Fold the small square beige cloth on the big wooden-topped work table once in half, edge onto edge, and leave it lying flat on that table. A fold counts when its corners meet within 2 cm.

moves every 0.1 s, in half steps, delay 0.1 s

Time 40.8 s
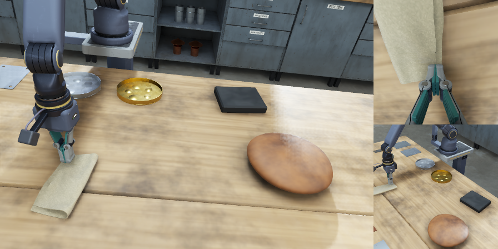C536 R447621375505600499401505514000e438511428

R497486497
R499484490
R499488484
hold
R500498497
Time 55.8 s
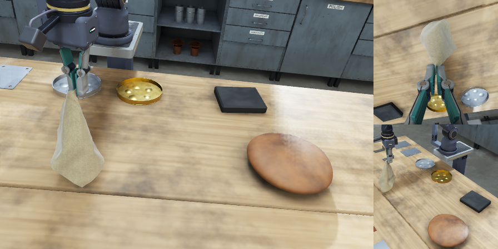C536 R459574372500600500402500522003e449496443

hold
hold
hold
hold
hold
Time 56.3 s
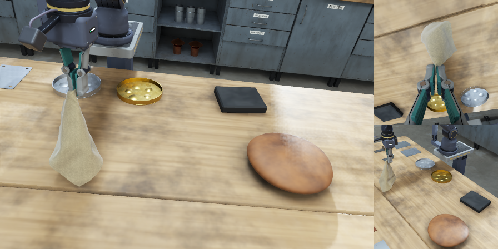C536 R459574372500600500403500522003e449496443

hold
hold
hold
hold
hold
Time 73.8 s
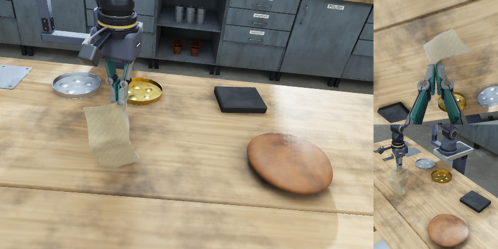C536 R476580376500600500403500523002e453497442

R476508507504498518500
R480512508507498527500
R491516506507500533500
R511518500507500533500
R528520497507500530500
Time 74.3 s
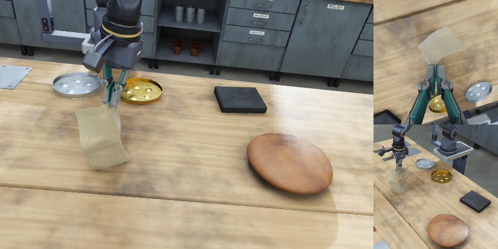C536 R472582378481598504404481521002e458499440

R541520496506500528500
R548520495506500525500
R554518495506500523500
R554518495504500521500
R552522493504500521500
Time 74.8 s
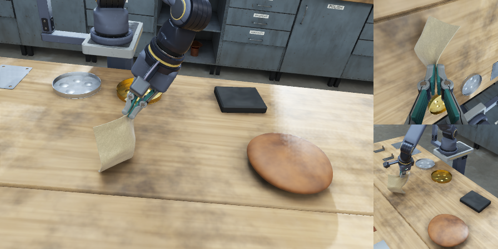C536 R484588377457590510412456519002e473511431

R548526492506500520500
R547530490504498518500
R544532490503498517500
R537530492503500514500
R527526493501500510500
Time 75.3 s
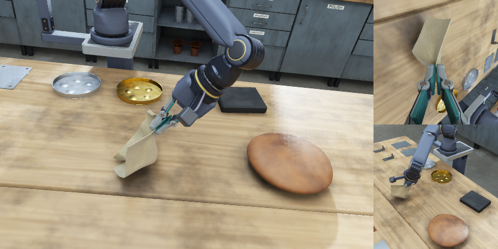C536 R497595374441579513422439517002e489531426

R516516496501500504500
hold
hold
hold
hold
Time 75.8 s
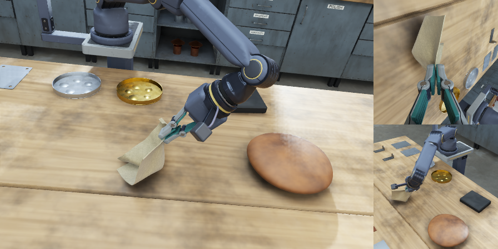C536 R501599373437577514425436516002e493541425

hold
hold
hold
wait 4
R513508507499496504500
R524518513497494506500
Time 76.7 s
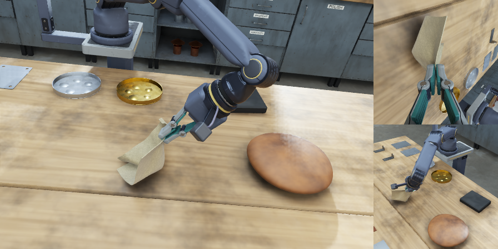C536 R501599373437576514425436516002e493541425

R532524516496492507500
R534528517494492508500
R535530519494492508500
R535530519496492507500
R534532517496490507500
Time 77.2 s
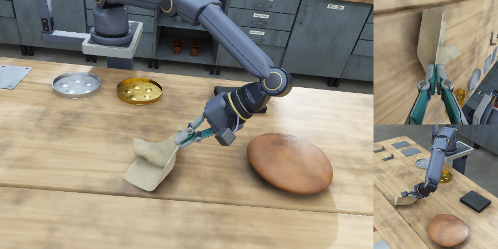C536 R511606378431572505429431513002e501546428

R531534517494490508500
R531534517494492508500
R531534517496492507500
R527528513
R520522509499498501500
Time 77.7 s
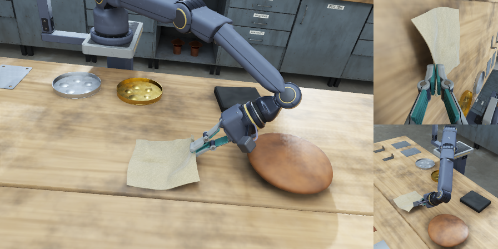C536 R519615383426567497433426511002e508556433

R510512504
R501504501
hold
hold
R500500500500500500514
hold
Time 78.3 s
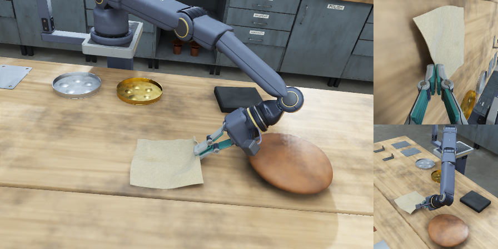C536 R521617384426567496433426511002e510561435

hold
hold
hold
hold
hold
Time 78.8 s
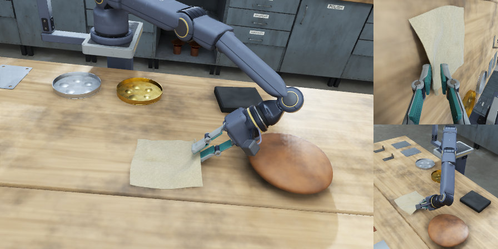C536 R521617384426567496433426511016e510561435

hold
R514488506501500493500
R525476511503498483500
R521468516503498472500
R511460520504498465500e458364494
R501454524503496460500e438358497
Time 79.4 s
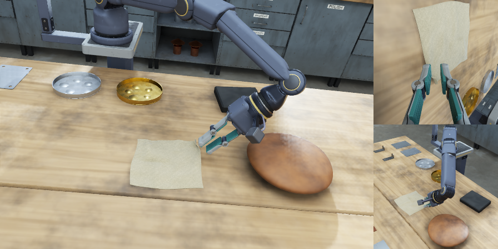C536 R525611387440580497420440508016e505541434

R489452528504496456500
R473454532504496453500
R463458531506496452500
R456462530507496453500
R452466528506496455500
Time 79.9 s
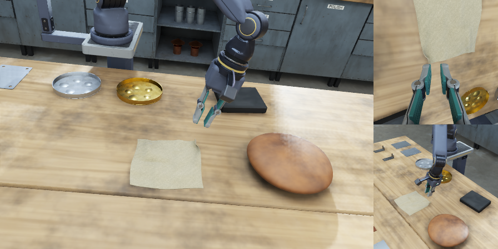C536 R519599394476597498403476503016e485512437

R453474527504496462500
R460480522503498477500
R473488515503500492500
R487496507
hold
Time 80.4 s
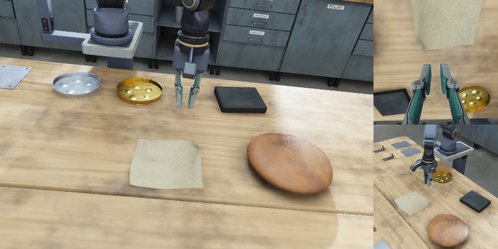C536 R509594400500600500400500501016e465497445

hold
R503514497500498497500
R506532494
R507548493500496494500
R509556492500494492500
R507560493500496492500
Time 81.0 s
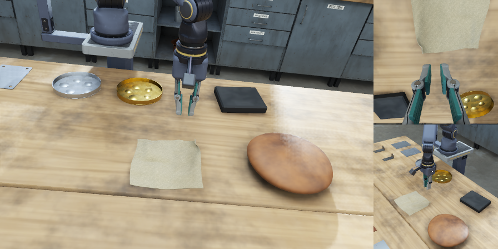C536 R510600399502600500400502499016e466499441

R506562494499496493500
R504562496500496494500
R503556497
R501544499500498497500
R500530500
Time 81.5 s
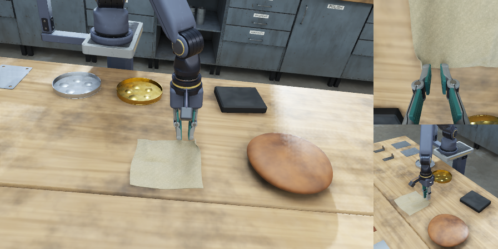C536 R512617398508600501400508495016e468508433

R500516500
hold
R500504500
hold
R501504501500500500522
R507504501
R514504500
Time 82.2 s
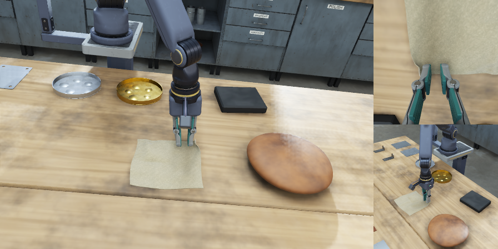C536 R512621397509600501401509495016e469509431

R514502500
R510504501
R504504501
hold
hold
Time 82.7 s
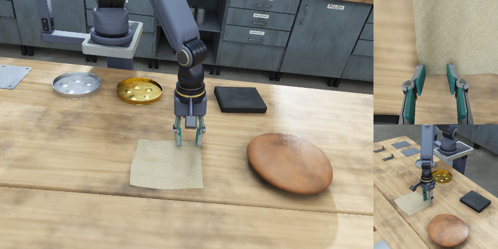C536 R514620397508600501401509495038e470510431

R501506501499502513500
R501508501497502523500
R501508501499500516500
R501504501
R499494501
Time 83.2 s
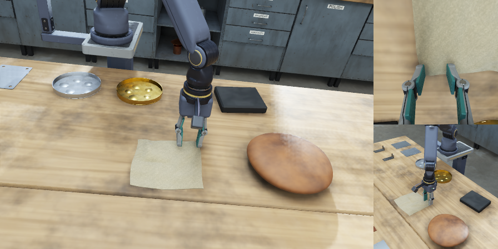C536 R515621397498600499400498495038e476511433

R499480501
R500462500
R500452500e483478514
R500466500
hold
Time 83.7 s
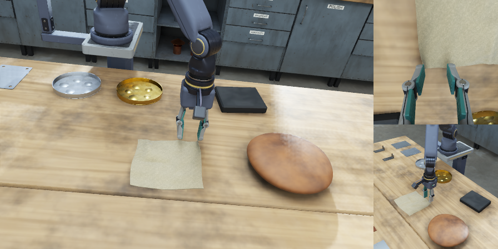C536 R515614398498600500400498495038e474507435

hold
hold
R501490496500512500496
R503478489500526500500
R503466480500540500500
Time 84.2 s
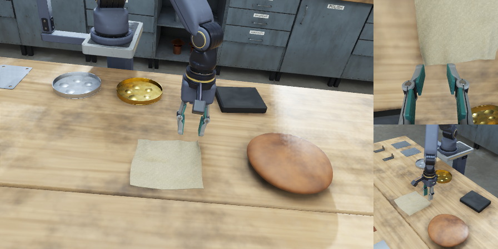C536 R515610396498600500400498505038e474506436

R503460475500550500500
R506456469500558500500
R506458463500560500500
R506460458499562499500
R509464455499562499500
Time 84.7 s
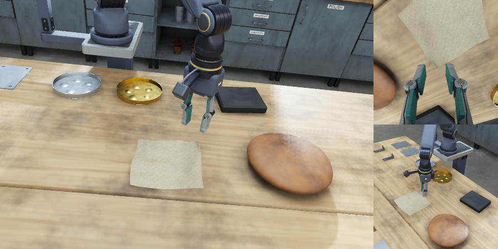C536 R516599388498600501414498551034e475505438

R509470452500560500500
R509474449500560500500
R509480446499562499500
R509484443499562499500
R510490448499558499500
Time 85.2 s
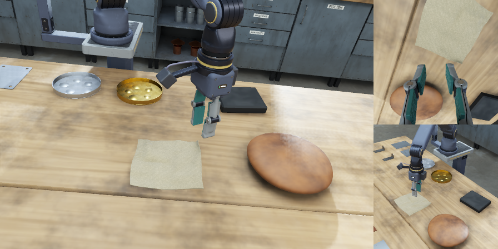C536 R519592374500600501458499591034e480511434

R509494452499552499500
R506498460500540500500
R504500473499528501500
R503500486497514500500
R501500496499504499500
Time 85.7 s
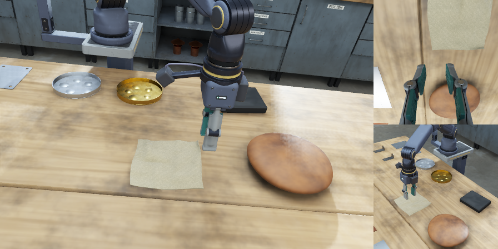C536 R521590364500600501496499600034e484523428

hold
hold
R486514497
R470532496
R456550496500498500500
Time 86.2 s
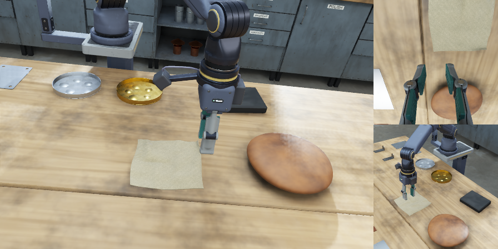C536 R519593363500600500496500600034e484522428

R451562496
R451572496500498500500
R456578496e479516482
R466576497499498501500e483522480
R479566498
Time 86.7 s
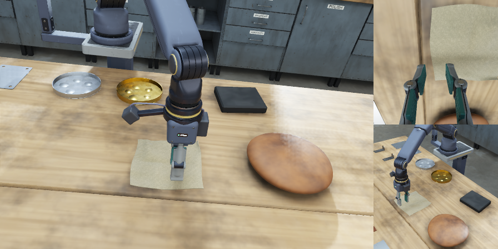C536 R506612362500600500495500600034e478524424

R489548500
R494530500
R499514499
hold
hold
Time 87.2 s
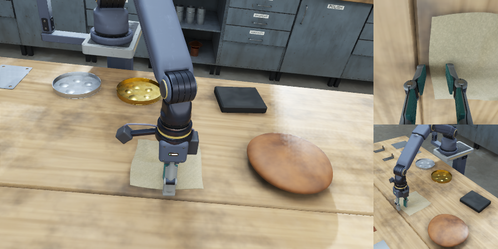C536 R504621362500600500494500600034e477528422

hold
R500504500
R500506500
hold
hold
hold
R500506500500500500466
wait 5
R500506500
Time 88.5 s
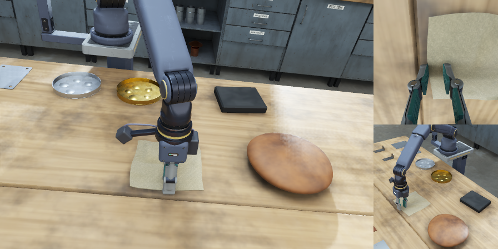C536 R504621362500600500494500600021e477528421

hold
R500504500
hold
hold
hold
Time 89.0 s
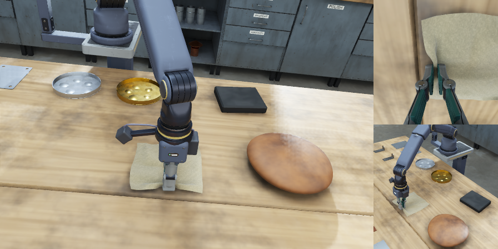C536 R504621362500600500494500600007e477528421

Re511502503
Re527502510
Re537504514
Re541508516
Re541510516
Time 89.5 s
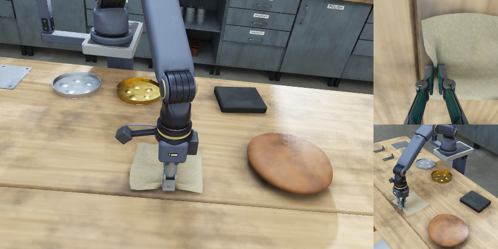C536 R504621361500600500494500600007e482528423

Re541514516
Re541516516
Re541520516
Re540524517
Re538526516
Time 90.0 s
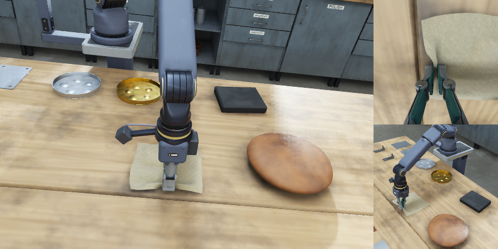C536 R504621361500600500494500600007e493532428

R500498503496500501500
R500488506486500500500
R501474510479500498500
R501462516473500498500
R500460520469500500500
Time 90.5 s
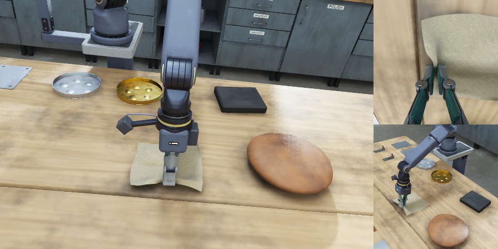C536 R504617363501599488494512599007e499529435

R498464524467500498500
R498468527467500498500
R498472530469502500500e487442552
R497478531469502500500e477446542
R500482531467500498500
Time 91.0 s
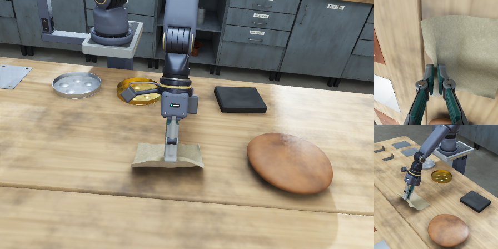C536 R503608370502591458495542591007e499511451

R500486534467500498500
R498492535469500497500
R497500534470500498500e465476498
R497506531475500500500e472488489
R497506523483500500500
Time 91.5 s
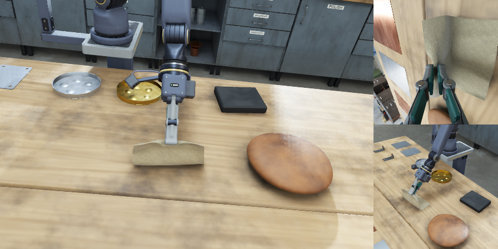C536 R503606380504574433496567574007e492501458

R499502510
hold
hold
hold
hold
R501508513
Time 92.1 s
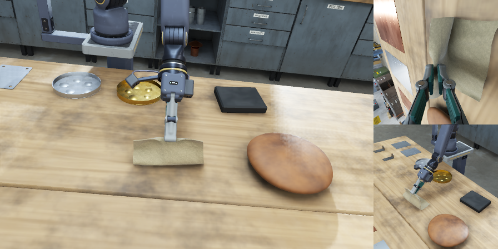C536 R503607382504571430496570571007e490500456

R501514527499498499500
R501518535499496499500
R503522537500496500500
R500528534
R498530530500498500500
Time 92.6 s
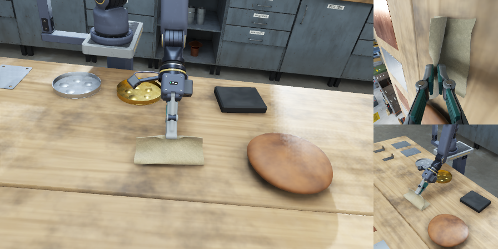C536 R503611390506570429495571570007e491501456

R500526523
R499522516
R499512507
R500504503
hold
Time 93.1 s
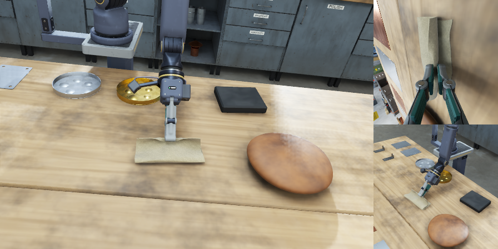C536 R503617395506570429494571570007e494505453

hold
hold
hold
R500500500500500500520
hold
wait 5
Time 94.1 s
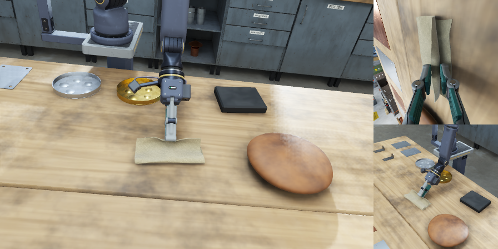C536 R503617395506570429494571570019e494505453

hold
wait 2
R499490513
R497480525501496501500e482476518
R497468528510476513500e452458520
R498460524518452521500e431446527
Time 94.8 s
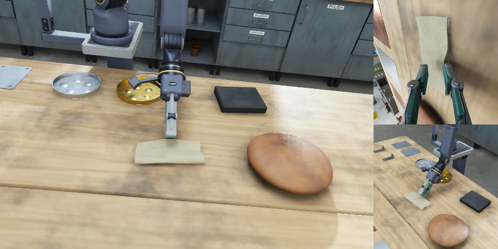C536 R503615398507571430493571570027e492502456

R499460507524436527500e426452522
R497466489527428533500
R499476473528426534500
R499484465528426534500
R497492463528426534500
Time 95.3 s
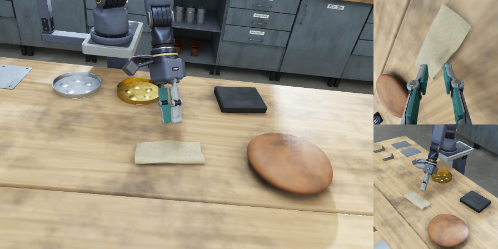C536 R502605398520588456436545561027e474492458

R500496463528426534500
R503500463527428533500
R504504462527432530500
R503506466521446524500
R502504473514462517500
